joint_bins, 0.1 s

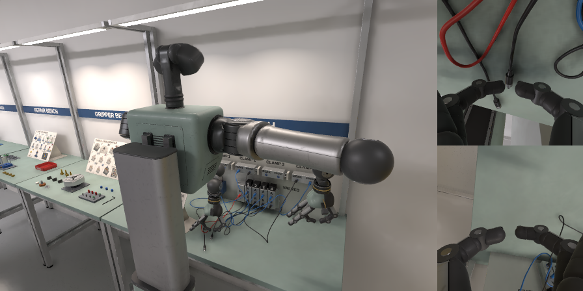R joints 84 112 -99 136 -73 -9 1, 253 -468 221, 8 3 -100, -35 94 0, 11, tips 0 -15 128, 23 103 129, 0 14 130, -23 103 129. L joints 66 11 -115 103 -64 -14 -69, 248 5 27, -26 -3 -96, 34 -94 -6, 11, tips 0 15 129, 23 -103 129, 0 -14 130, -23 -103 129. Torso joints 922. Base. Camera -587 -534 793, 83 47 -31, 48 -87 -5

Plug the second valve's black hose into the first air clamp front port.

128 128 128 128 128 128 128 23 128 128 128 128 128 128 128 128 128 128 128 128 125 127 126 125 130 127 125 24 128 128 128 128 128 128 128 128 128 128 128 128 128 128 128 128
